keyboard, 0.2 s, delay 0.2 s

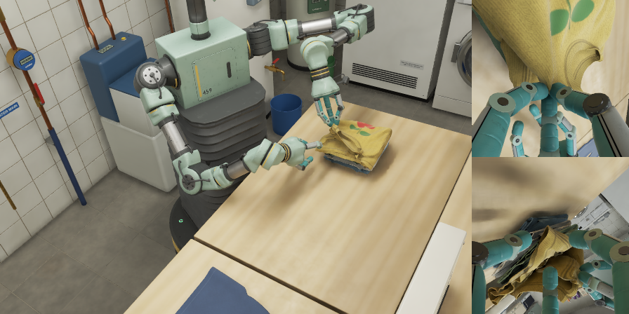R 153 1029 1194, 63 49 61, 16 -84 52, 45, tips 0 -31 147, 27 15 147, -26 15 147. L 234 962 1251, 22 85 -48, 82 -43 -39, 1, tips 0 8 148, 8 -6 148, -6 -5 149. Base. Camera 1900, -6 65 75, 100 9 0

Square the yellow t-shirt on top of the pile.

R> d3 f3 w5 k2 q1 l2 L> z4
